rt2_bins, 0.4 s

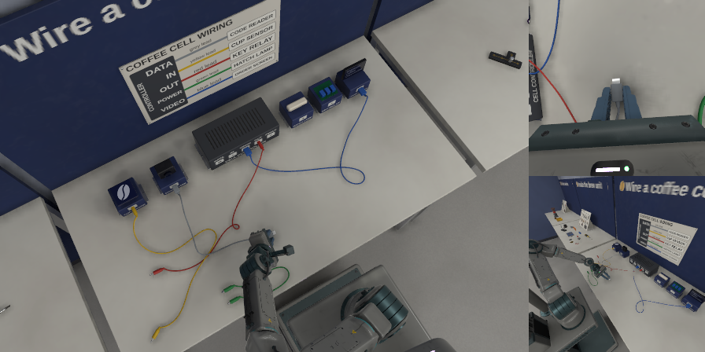R 418 139 22, 44 -44 -78, -86 5 -51, 18. Base. Camera 121 313 1441, 32 -17 -93, -49 -87 -1

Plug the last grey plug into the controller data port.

0 135 127 130 131 182 129 217 128 128 128
